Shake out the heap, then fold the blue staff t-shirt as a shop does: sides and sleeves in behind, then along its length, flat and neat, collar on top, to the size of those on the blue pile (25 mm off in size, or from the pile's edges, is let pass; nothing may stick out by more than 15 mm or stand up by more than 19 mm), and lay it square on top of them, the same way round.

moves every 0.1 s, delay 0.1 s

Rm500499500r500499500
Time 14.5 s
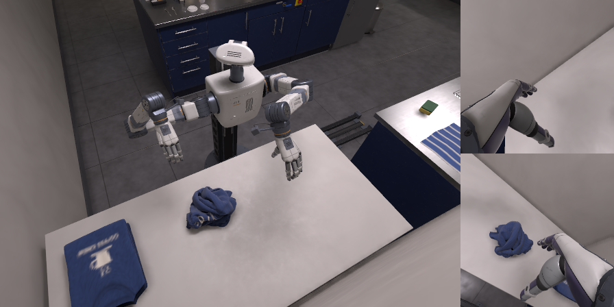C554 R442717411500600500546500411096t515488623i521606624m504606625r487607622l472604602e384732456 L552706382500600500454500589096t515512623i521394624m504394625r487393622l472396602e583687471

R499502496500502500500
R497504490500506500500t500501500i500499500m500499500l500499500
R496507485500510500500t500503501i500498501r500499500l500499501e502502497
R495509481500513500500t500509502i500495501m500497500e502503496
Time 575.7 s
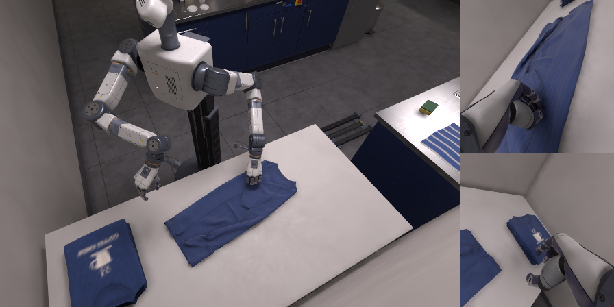C554 R420733367495600493444491418029t515516624i515577626m507543574r490541566l479539560e365688433 L527792416499600493513507599000t516457621i521443624m504442625r487443622l472442609e529713518

L500501502
Lr500501500
Lt501495499m500502500
Lr500501500
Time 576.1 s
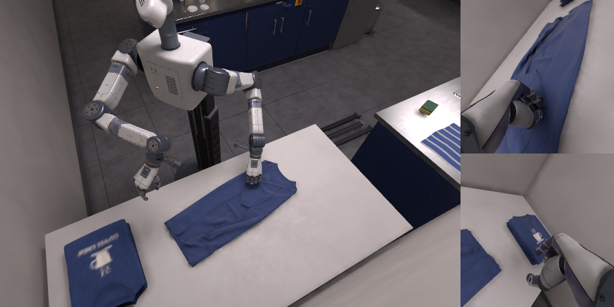C554 R420733367495600493444491418029t515516624i515577626m507543574r490541566l479539560e365688433 L527792417499600493513507599000t516457622i520443624m504443624r487445622l472443609e529712519

Li500505499m500503500l500501500
L501499500t501494498r500502500
L501497501i500506498m501503499l500502500
L500494501i500506498m501503499r500502500
L500490502t501493498
L500490501m500503499
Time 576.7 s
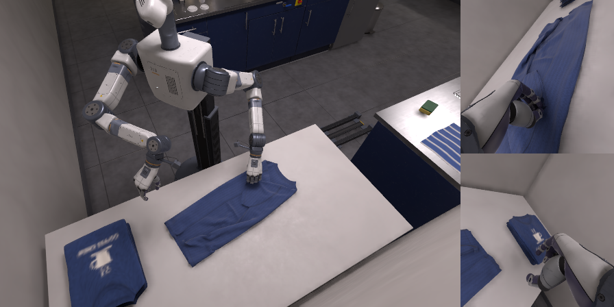C554 R420733366495600493444491418029t515516624i515577626m507543574r490541566l479539560e365688433 L528791417499600493513507599000t516457622i521443625m504445625r487447622l472445609e529712519

Li500507498l501501500
L500499500r500501500
Lt500492497m500502499
Ll500501500
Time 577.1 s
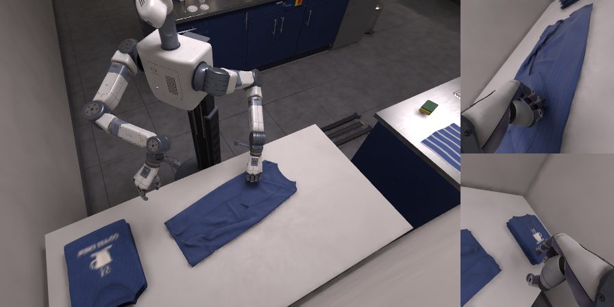C554 R420733366495600493444491418029t515516624i515577626m507543574r490541566l479539560e365688433 L528788418499600493513507599000t516457622i521443625m504446624r487448622l473446609e529710520

Lm500502499
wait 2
Lr500501500
L500500502
L500500504e497499504
L500500506
L500500507m500501500
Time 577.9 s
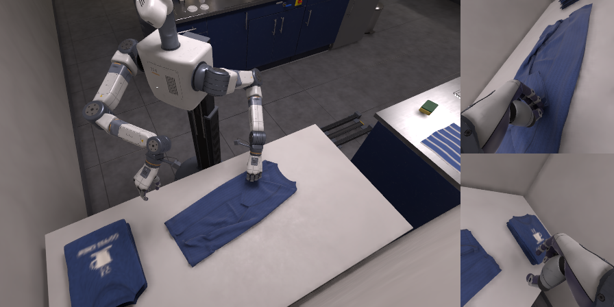C554 R420733366495600493444491418029t515516624i515577626m507543574r490541566l479539560e365688433 L528788419499600493513507599000t515456622i521443625m504447624r487450622l473447609e529710520

L500500508i499508497
L500500508
L500500507
L500500505
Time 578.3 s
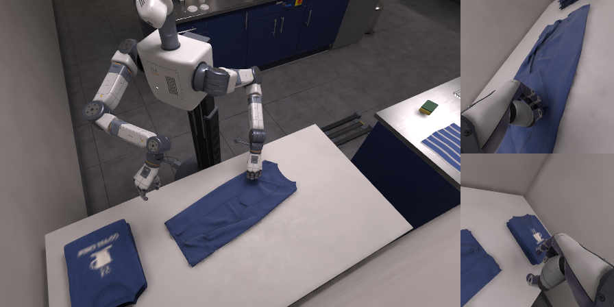C554 R420733367495600493444491418029t515516624i515577626m507543574r490541566l479539560e365688433 L528788422499600493513507599000t515456622i521443625m504448624r487450622l473447609e529708522

L500500503
hold
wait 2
L500503500
L500505500
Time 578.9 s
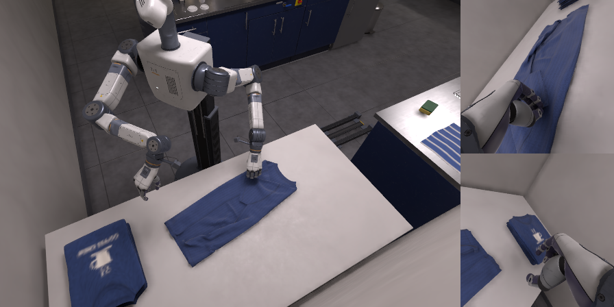C554 R420733366495600493444491418029t515516624i515577626m507543574r490541566l479539560e365688433 L528788423499600493513507599000t515456622i521443625m504448624r487450622l473447609e529707523

Lt501496499i499506498m500499500r500498500l500499500
L500501499t500504501i500501499m500495501r500493500l500494500
Lt500510502i500498500m500493501r500492500l499491500
Lt500510502i500497500m500494501r500493500
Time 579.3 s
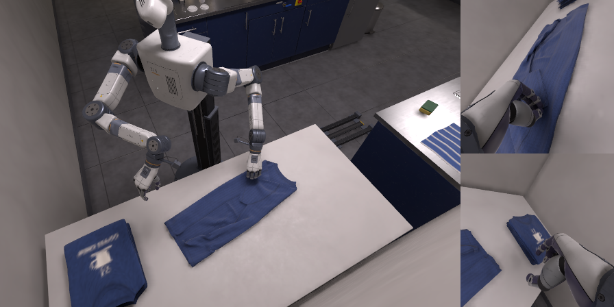C554 R420733366495600493444491418029t515516624i515577626m507543574r490541566l479539560e365688433 L528790423499600493513507599000t515457623i521443625m504446624r487447622l473445609e529707523

L500499500i500497501l500496500
Lt500505500i500496500m500497500r500496500l501496500
Lt500503500m500497500
L500499501t500505500i500496500m500495500r500495500l500495500
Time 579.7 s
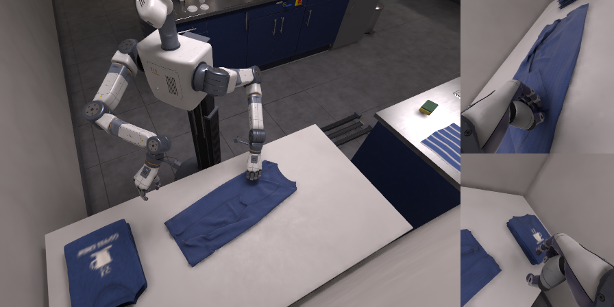C554 R420733367495600493444491418029t515516624i515577626m507543574r490541566l479539560e365688433 L528789422499600493513507599012t515467624i521440625m504440625r487440622l472437609e529707523

Ll500497500
L499498500t500505500i500495500m500495500r500495500l500495500
L499496499l500497500
L499493498t500505500i500495500m500496500r500495500l500495500
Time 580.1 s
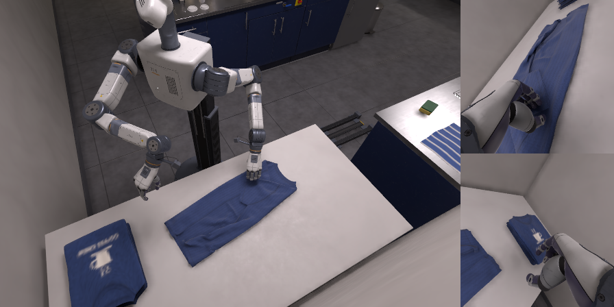C554 R420733367495600493444491418029t515516624i515577626m507543574r490541566l479539560e365688433 L528789423499600493513507599021t515471624i521436625m504435625r487435622l473433609e528707523

L500490498
L499487498
L497482494
L494479489
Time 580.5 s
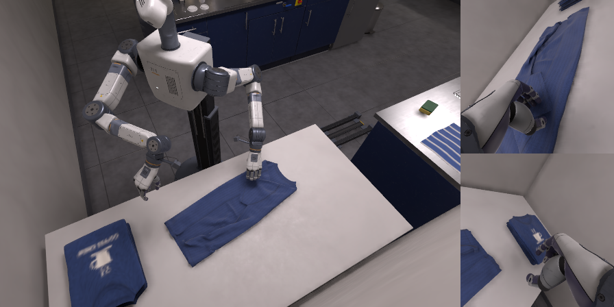C554 R420733366495600493444491418029t515516624i515577626m507543574r490541566l479539560e365688433 L527785422499600493513507599031t515476624i521430625m504431625r487430622l473427609e528706524

L490476484
L488476481
L486480478500503500500
L484485475500505500500
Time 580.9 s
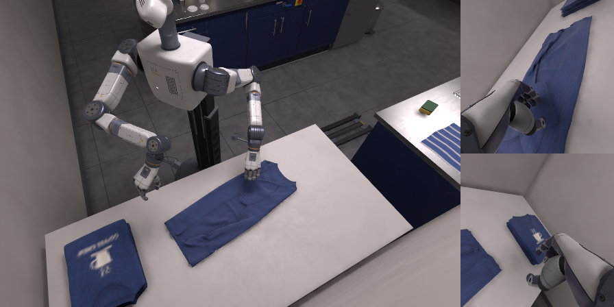C554 R420733367495600493444491418029t515516624i515577626m507543574r490541566l479539560e365688433 L524776416499600493513507599031t515476624i521430625m504431625r487429622l473427609e527709522

L482489473500507500500e511520475
L479490470499509500500e513521470
L477491468499510500500e516520465
L476491466500510500500e516520460
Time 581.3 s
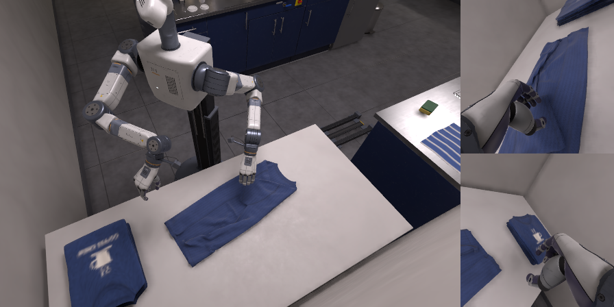C554 R420733367495600493444491418029t515516624i515577626m507543574r490541566l479539560e365688433 L517771405498600493522507597031t515476624i521430625m504431625r487429622l473427609e532717513

L474492464500510500500
L473493463500510500500
L471493462499510500500
L471493461499511501500
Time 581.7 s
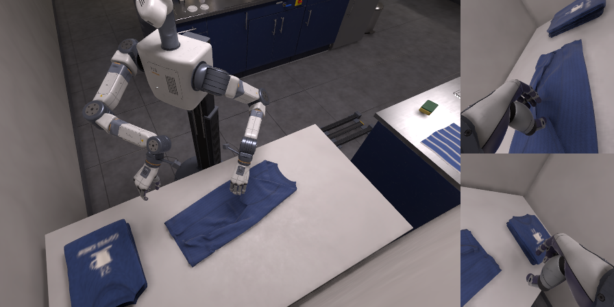C554 R420733367495600493444491418029t515516624i515577626m507543574r490541566l479539560e365688433 L507768391497600493536507593031t515476624i521430625m504431625r487429622l473427609e538725495

L469494460500511501500
L469495460500510500500
L468496460499509500500
L468496460499509500500
